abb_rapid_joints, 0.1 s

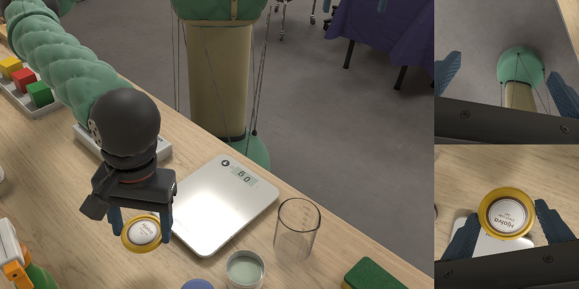R joints 84 21 -81 60 -102 90 -132, 1029 -125 94, 8 -2 -100, -17 -98 0, 70. L joints 81 63 -59 129 -79 110 -113, 570 294 274, 0 0 -100, 0 -100 0, 110. Torso joints 681. Camera 1390 -6 601, -75 0 -67, 0 100 0
T_ROB_R: MoveAbsJ [84.3,21.1,-80.7,60.0,-102.2,90.1,-131.8], vmax, fine, tool0;
T_ROB_R: g_MoveTo 69.9;
T_ROB_L: MoveAbsJ [81.1,62.6,-58.9,129.2,-78.6,110.3,-112.5], vmax, fine, tool0;
T_ROB_L: g_MoveTo 110.0;
Set_torso [681.4];

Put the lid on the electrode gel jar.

T_ROB_R: MoveAbsJ [85.3,15.7,-81.0,54.5,-102.3,90.1,-131.9], vmax, fine, tool0;
T_ROB_R: g_MoveTo 59.8;
T_ROB_L: MoveAbsJ [81.1,62.5,-58.9,129.2,-78.6,110.3,-112.4], vmax, fine, tool0;
